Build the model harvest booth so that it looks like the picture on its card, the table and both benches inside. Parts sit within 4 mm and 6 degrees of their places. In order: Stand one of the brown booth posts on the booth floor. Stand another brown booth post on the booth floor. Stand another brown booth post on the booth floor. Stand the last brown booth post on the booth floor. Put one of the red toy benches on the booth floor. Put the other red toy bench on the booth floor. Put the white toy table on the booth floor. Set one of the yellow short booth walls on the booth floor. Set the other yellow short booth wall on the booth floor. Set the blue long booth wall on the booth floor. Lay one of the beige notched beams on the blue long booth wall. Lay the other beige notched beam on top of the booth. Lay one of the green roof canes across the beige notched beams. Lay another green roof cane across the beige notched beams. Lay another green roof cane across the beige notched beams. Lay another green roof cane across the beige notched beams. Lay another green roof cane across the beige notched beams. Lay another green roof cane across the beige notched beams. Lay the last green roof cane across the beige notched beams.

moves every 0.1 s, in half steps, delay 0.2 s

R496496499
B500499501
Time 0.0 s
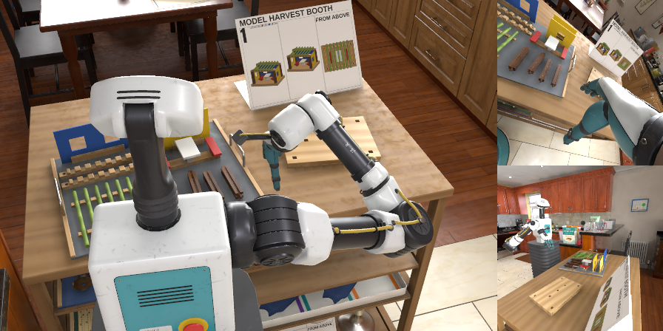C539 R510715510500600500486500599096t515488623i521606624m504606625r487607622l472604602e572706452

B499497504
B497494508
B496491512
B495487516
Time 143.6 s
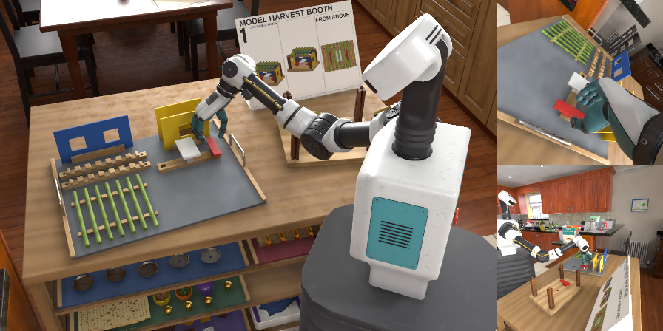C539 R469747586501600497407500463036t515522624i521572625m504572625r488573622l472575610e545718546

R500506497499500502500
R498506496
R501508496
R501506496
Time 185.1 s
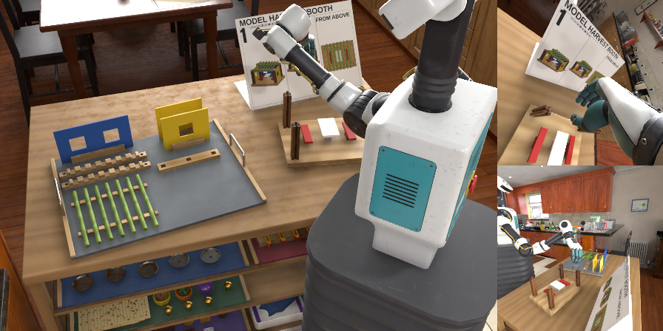C539 R518710618517598500497500600026t515526624i521567625m504567625r488568622l472570609e562700544

B500500572
B500500567
B500500560
B500500552
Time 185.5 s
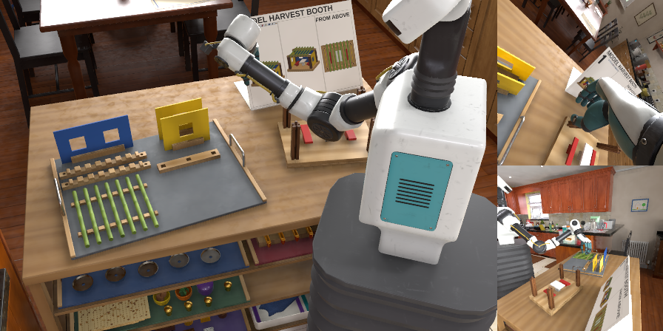C539 R485710605517598504478500598026t515526624i521567625m504567625r488568622l472570609e541700540

B500500541
B500500529
B500500518
hold
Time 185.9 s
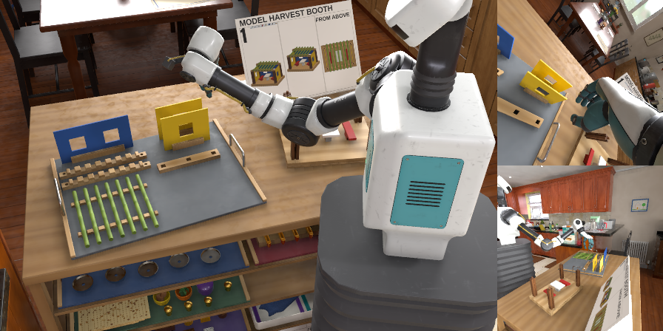C539 R463710591516598506464500593026t515526624i521567625m504567625r488568622l472570609e528700536

hold
hold
hold
hold
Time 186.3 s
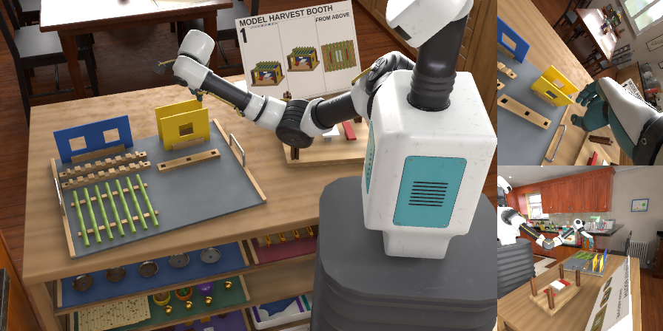C539 R460710589516598507462500592026t515526624i521567625m504567625r488568622l472570609e527700536

R498500503
R493506509
R485514516
R477522522
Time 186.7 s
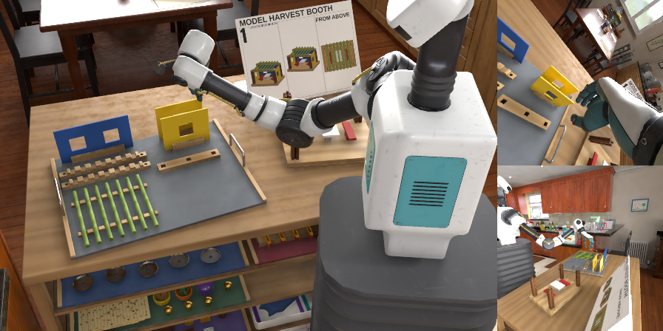C539 R459712591516598506462500593026t515526624i521567625m504567625r488568622l472570609e527700536

R472530529
R468538533502502501500
R472542532
R480542525
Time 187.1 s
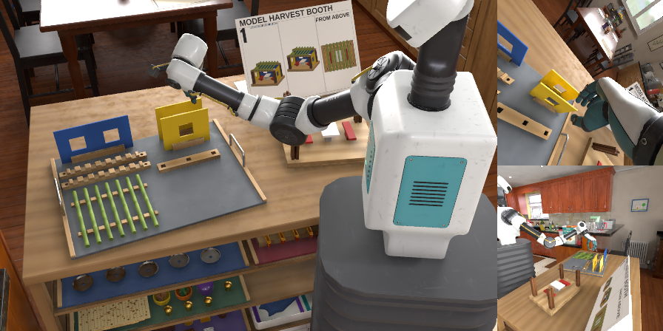C539 R452720598516598506463500593026t515527624i521567625m504567625r488568622l472570609e522697535

R488534516
R493526509
R498516506
R502508501
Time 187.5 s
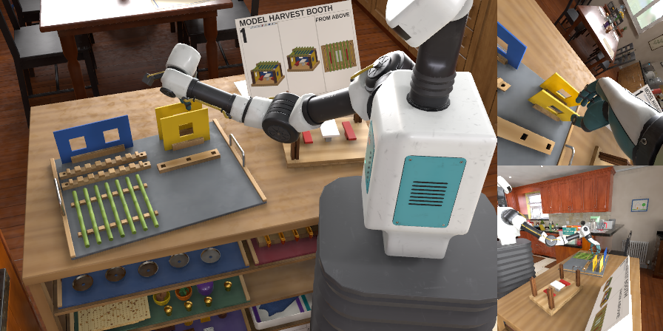C539 R450727601516598506463500593026t515527624i521567625m504567625r488568622l472570609e519694534

hold
R502498497500500500500
hold
hold
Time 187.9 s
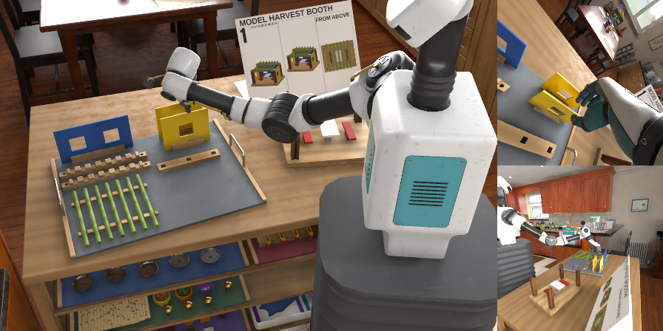C539 R449729602516598506463500593026t515527624i521567625m504567625r488568622l472570609e519694533

hold
R501498498
R501502498
R501504496
R501506496
R501506496
R502506497
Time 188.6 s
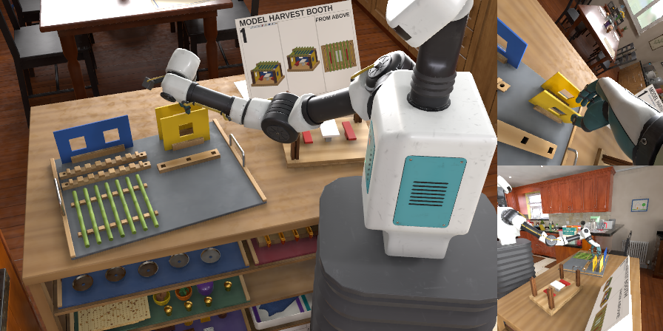C539 R449730602516598506463500593026t515527624i521567625m504567625r488568622l472570609e519695533

R504506498
R504506498
R502506497
R501506496
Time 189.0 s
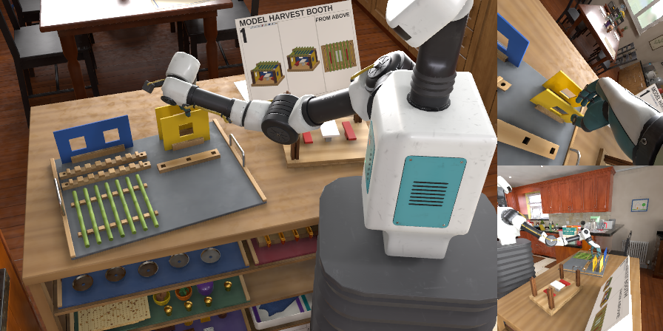C539 R449732602516598506463500593026t515527624i521567625m504567625r488568622l472570609e519695533

R501506496
R502506497
R502508497
R501508498
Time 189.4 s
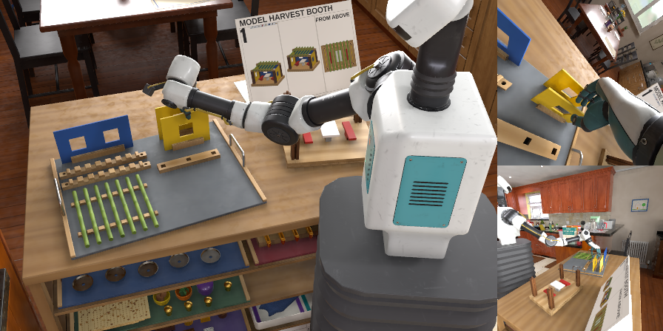C539 R449735601516598506463500593026t515527624i521567625m504567625r488568622l472570609e519695532

R502508497
R502508497
R502506497
R502502497
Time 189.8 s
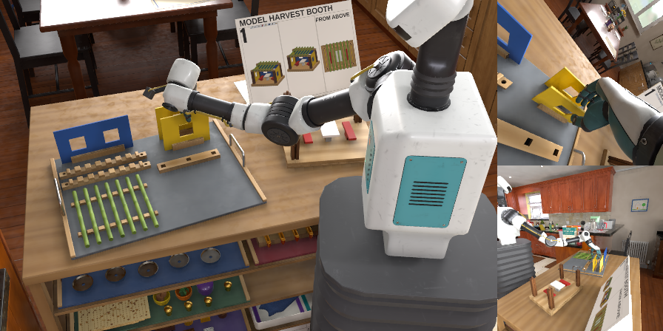C539 R449737601516598506463500593026t515527624i521567625m504567625r488568622l472570609e519696532

hold
hold
hold
Rt500505500i500496500m500496500r500494500l500495500
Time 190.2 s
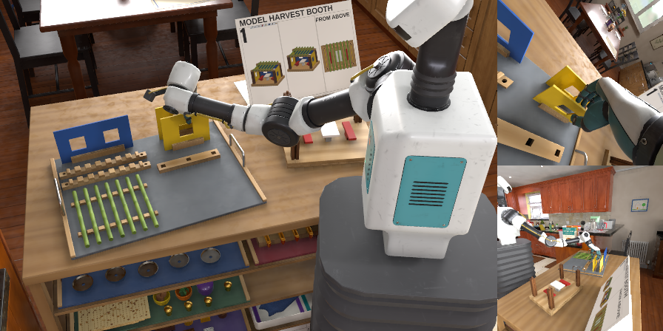C539 R449738601516598506463500593026t515527624i521567625m504567625r488568622l472570609e519696532

R501496498
Rt500505500i500496500m500495500r500494500l500494500
Rt500505500i500496500m500495500r500494500l500494500
Rt500504500i500496500m500495500r500494500l500494500
Rt500504500i500496500m500495500r500494500l501494500
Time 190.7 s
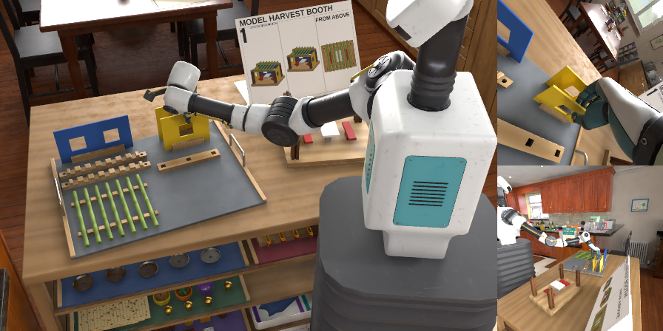C539 R449739601516598506463500593015t515532625i521562625m504562625r487561622l472563609e519696532

Rt500505500i500496500m500495500r500494499l501494500
Rt499505500i500495500m500495500r500494499l500494500
Rt499505500i500495500m500495500r500496500
Rt500500499i500495500m500495500r501500500
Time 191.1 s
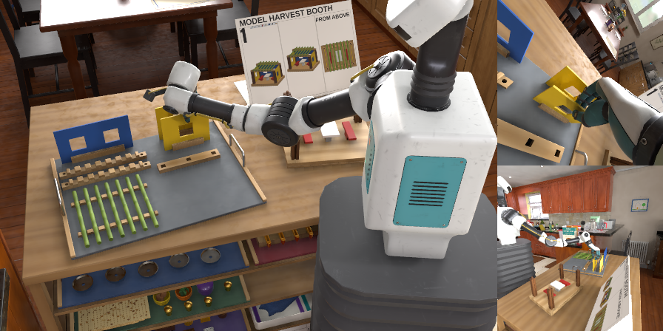C539 R449738601516598506463500593004t515537625i521557625m504555625r487554622l472555610e519696532

Rt500500499i500495500m500499500r500500499
Rt501510497i500497499m500499499r500498499l500498500
Rt501519494i500495497m500498498
Rt502525491i500492496m501495497r500498499
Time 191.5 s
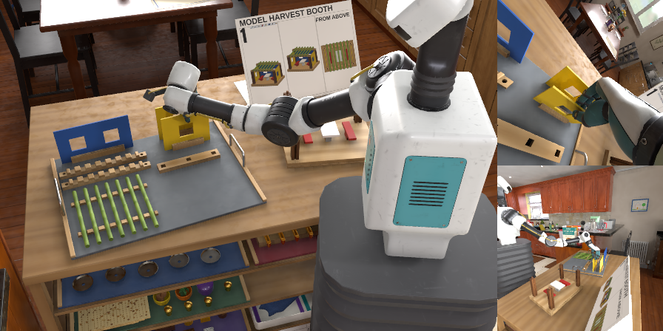C539 R449738601516598506463500593002t515536625i521553626m504553626r487553621l472553610e519696532

Rt502522492i499491496r501496498
Ri499490496m501494497l501498499
hold
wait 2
R502492497
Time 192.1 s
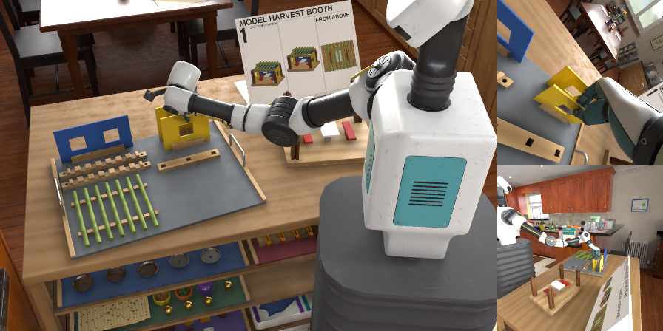C539 R449738601516598506463500593000t515540625i521554625m505554625r487554622l472550609e519696532

R502488497500500500500
R504484498500498500500
R504480498
R504478498502496501500
R502476497502496501500
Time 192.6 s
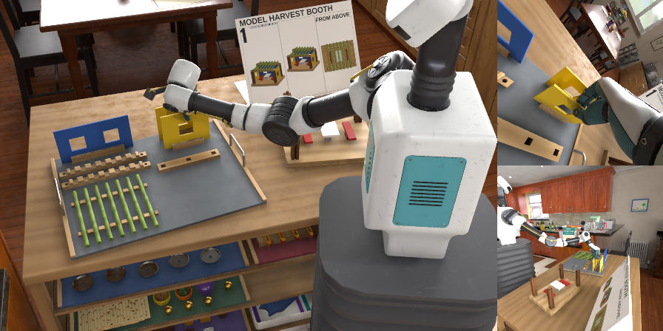C539 R449736601516598506461500592000t515540625i521554625m505554625r487554622l473550609e519696532

R502472494500496500500t502520492m500493497l499501500
R506464489500494500500l500500501
R508456483500490500500
R512448476500486500500
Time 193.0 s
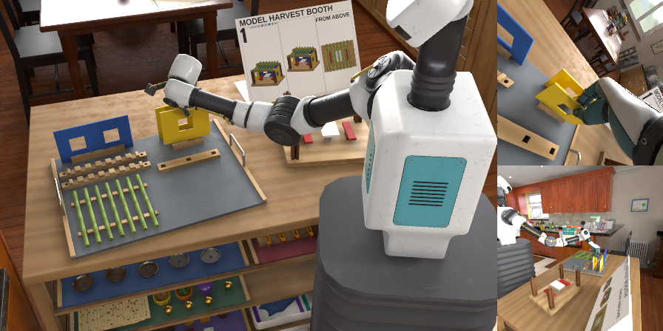C539 R449731601516598508458500591000t516540625i521555626m504553625r488552621l472551609e521697533

R514440470500484500500
R516438467500480500500
R515444466498478499500
R511454468498476499500
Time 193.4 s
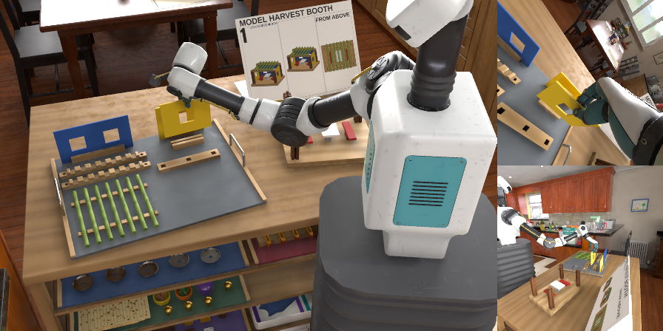C539 R452720595514598510447499585000t516540625i521555626m504553625r488551621l473550610e526699536

R508462471500472500500
R506472474500470500500
R504480475498468499500
R503484477498468499500t500519492i499488495m500495497r500499500l500501499
